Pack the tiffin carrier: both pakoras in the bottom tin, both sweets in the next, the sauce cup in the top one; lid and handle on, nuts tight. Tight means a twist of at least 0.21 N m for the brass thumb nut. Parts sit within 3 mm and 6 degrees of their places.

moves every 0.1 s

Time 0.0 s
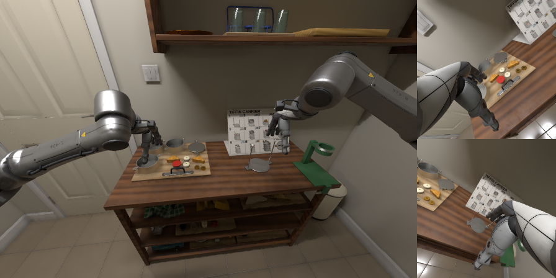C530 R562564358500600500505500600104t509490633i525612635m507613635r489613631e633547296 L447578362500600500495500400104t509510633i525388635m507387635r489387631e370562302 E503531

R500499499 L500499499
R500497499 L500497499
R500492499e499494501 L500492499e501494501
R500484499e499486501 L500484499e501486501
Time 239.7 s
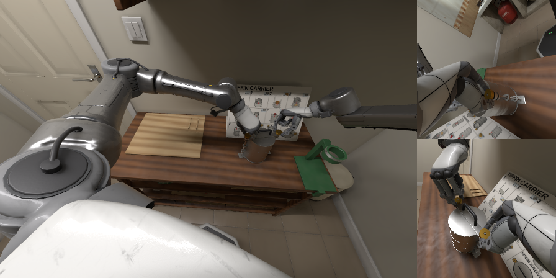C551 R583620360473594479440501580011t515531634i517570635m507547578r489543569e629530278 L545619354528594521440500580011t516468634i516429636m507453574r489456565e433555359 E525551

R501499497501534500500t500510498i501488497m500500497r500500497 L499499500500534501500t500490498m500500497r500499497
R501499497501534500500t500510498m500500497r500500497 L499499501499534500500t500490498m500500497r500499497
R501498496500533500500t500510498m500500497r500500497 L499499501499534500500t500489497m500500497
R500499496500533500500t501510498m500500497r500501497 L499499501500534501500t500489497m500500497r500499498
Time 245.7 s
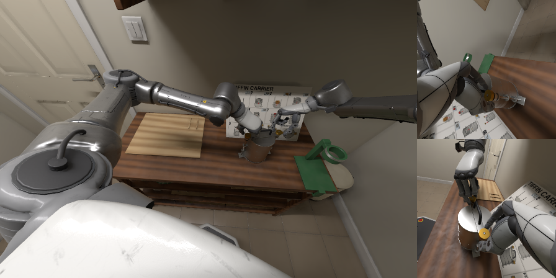C551 R583619360483594470413500549020t514525634i516576636m507547580r489544571e620536288 L545619354517594530413500549020t515474634i517423635m507453580r489457571e429563357 E525551

Rt501505500i500494500 Lt501495500i500504500
Rt501504500i500494500 Lt501496500i500505500
R499499499500501500500t501504500 L500499498500501500500t500499500i500502500
R500499499500502500500t500501500i500497499 L500499498500502500500t500496499i500504499m500500499
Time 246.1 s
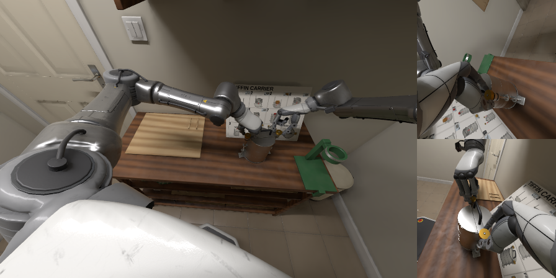C551 R583619360483594470413500549013t515529634i516570636m507547580r489544571e620536288 L545619354517594530413500550014t515471635i517429635m507453580r489457571e429563357 E525551

R500499498500503500500t500505499i500493498m500500499r500500499 L500500499500503500500t501491497i501507498m500500497r500500497
R500499498500507500500t501510497i502490497m500500496r500500497 L500500499500507500500t501488496i501510497m500500496
R501499498500513500500t501511497i502488497 L500499499500513500500t501489497r500500497
R502499497500522500500t501513497i502488497m500500496r500500497 L499499500500522500500t501488498m500500497r500500497
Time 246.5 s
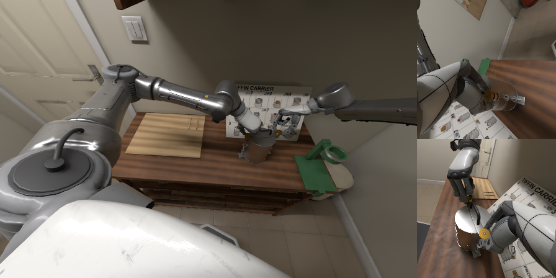C551 R583620360479594472421501561012t515530634i517569635m507547577r489544568e623534285 L545619354521594527421500562012t515469634i517431635m507453576r489457568e430560357 E525551

R502498496500529500500t501512497m500500497r500500497 L498499500500529500500t501488498m500500497r500500497
R502498496500533500500t501512497m500500497r500500497 L499499501500532501500t501489498m500500497r500500497
R501499497501534500500t501511497m500500497r500500497 L499499501500534501500t500490497i501510498m500500497r500499497
R501499497501534500500t501511497m500500497r500501497 L499499500499534500500t500490497m500500497r500499497
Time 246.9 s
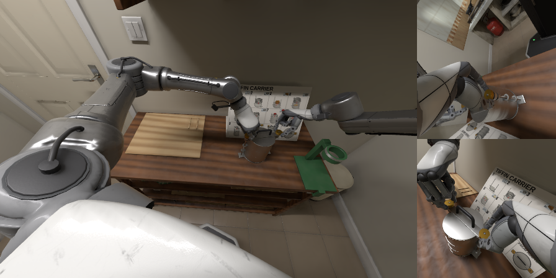C551 R583620360469594485458500591011t515530634i517569636m507547573r489544565e630528275 L545619354531594515458499591011t515468634i516430635m507453572r489456564e435555359 E525551

R500499496500534500500t501511497m500500497r500501497 L500499500499534500500t500490497m500500497r500499497
R500499496500533499500t501512497m500500497r500501497 L500499501499534501500t501489497m500500497r500499498
R500499496500533499500t501511497m500500497 L500499501500534501500t501489497m500499497r500499498
R499499496501534499500t501512497m500501498r500501498 L500499501500534501500t500489497r500499499
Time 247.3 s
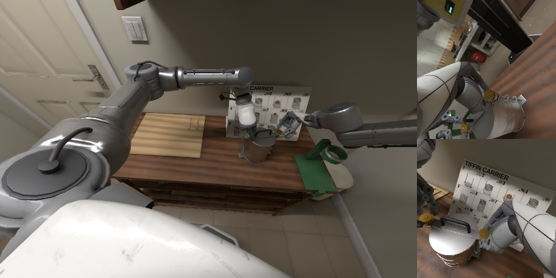C551 R583619359466594501505501600011t515530634i517569636m507547569r489545561e632521270 L545619354535594498506500600012t515469634i516430635m507452568r489455561e447559360 E525551

R499498497501534499500t501512497m500501498e495494504 L501499501500534501500t500489497m500499499r500499499e543500499
R498499497500533500500e497504506 L501499501501534501500t500489497
R498499497500533500500t501511497r500501500e500513506 L501499501501533501500t500489497
R498499497500534499500e500522509 L502499501501533501500t500490497i502510497
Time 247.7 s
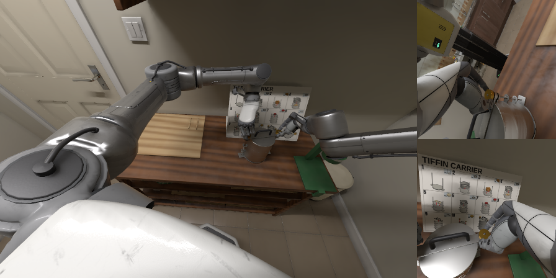C551 R583620359469594516546500589012t515530634i517568636m507548568r489546560e632522271 L545620354531594483547500588012t515469634i516430635m507452568r489454560e463559359 E525551

R497499497499531498500 L502499500501531501500t500490498
R497499497499520499500 L501499499501521501500t500490498
R497499498500508499500t501512497 Lt499491498
Lt499491498
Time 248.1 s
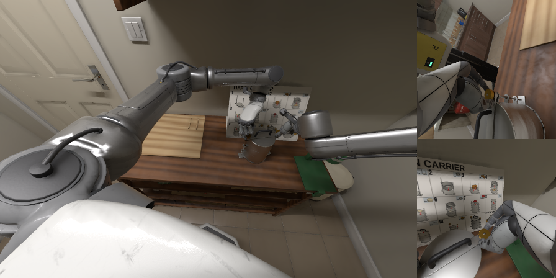C551 R583620359476594524571500571012t515531634i517569636m507548568r489547561e631526274 L545620354524594475571500570012t515468634i517430635m507452568r489454560e472559357 E525551

R499499499 Lt499491498
Lt499490498
R499499499t501509498i501490497 Lt499490497
Rt500506499i500493498 Lt499490497
Rt500504499i500494498m499500502r500499501 Lt499490497
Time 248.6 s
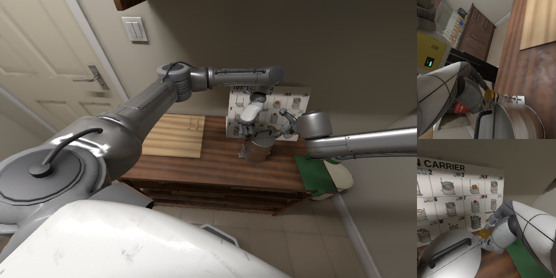C551 R583620359476594524570500571012t515531634i516569636m507548568r489547561e630526274 L545620354524594475571500570012t515468634i517430635m507452568r489454560e473559358 E525551

Rm499500503r500499502 Lt499491498
Rr500499503 Lt499491498
R499499499i501494499m500500502 Lt499491498
Lt499490497
Lt499490497
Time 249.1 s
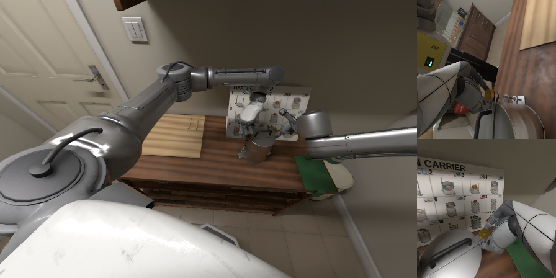C551 R583620359476594524570500571012t515530634i516570636m507548571r489545564e630526275 L545620354524594476571500570012t515468634i517430635m507452568r489454560e473559358 E525551

R499499500 Lt499490497
Lt499491498
Lt499491498
R499499499t500503499i500497499 Lt500495499i501506499
Rt500501500i500501500 Lt500499500i500500501
Rt500499500 Lt500501500i500499500
R499499499500499500500i500501500 L499499499500499500500
Rt500499500i500501500 Lt500501499i500499499
R500499499500498500500t500498500i500501500 L499499499500498500500t500501500
R500499500500494500500t499495500i500505500 L499499498500494500500t499505500i500495500m500500501r500500501
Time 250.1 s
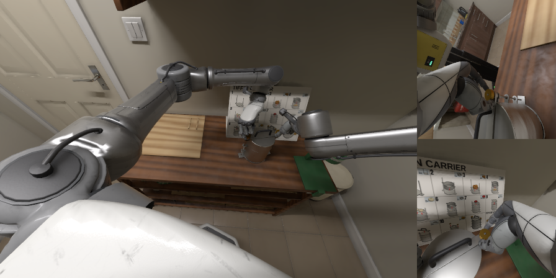C551 R583620359475594523569500572015t515528634i517572636m507548571r489545564e630526274 L545620354524594476570500572015t515470634i517427635m507452568r489454560e472559358 E525551

R500499500500489500500t499495500i500506500m500499504r500499504 L498499498500489500500t499505500m500501506r500502505
R500499501500479500500m500499505r500499505 L497500498501478500500r500501506
R500499501500465501500t500499500m500501504r500499505e510499485 L497500497501465500500t500502500m500500506r500501506e465502505
R501499502500456501500m500500502r500499504 L497499496500457500500m500500506r500501506
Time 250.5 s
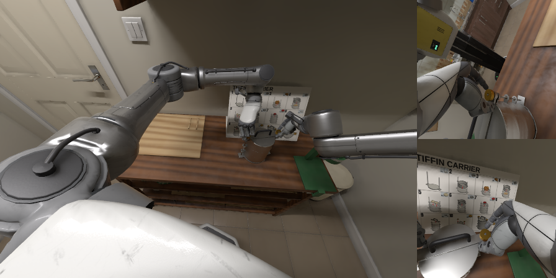C551 R583620359471594516551501586022t514524634i517578636m507547575r489544568e634526270 L545620354529594483551500586021t514475634i517423635m507453573r489455565e462559359 E525551

R501498502501453501500m500500502 L497498496499454499500i499499500m500500506
R500498502501453501500m500500502 L498499497499453499500r500501503e450500500
R499497503501453501500m500500502 L499499497500453499500
R499497503500454501500m500500502e474499532 L499499497501453499500r500500501e459489498
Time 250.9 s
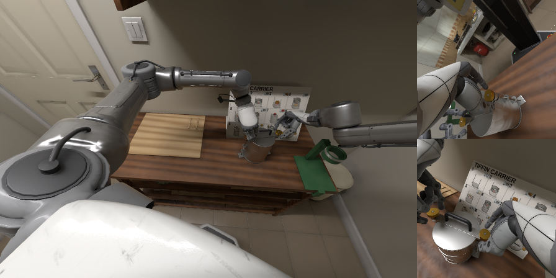C551 R583620360467594492477500597023t514524634i517578636m507547578r489543571e630521273 L545620354531595508478499598023t514476634i516422635m507453580r489457571e443558360 E525551

R498497503500454501500m500500502e476516533 L499499497500453498500
R498498501500454501500m500500502e480533531 L500499496500455498500e473494496
R498499500499455500500e480545531 L502499495500457498500e480520494
R499500500499464500500e480544527 L503498494500464498500e487534493
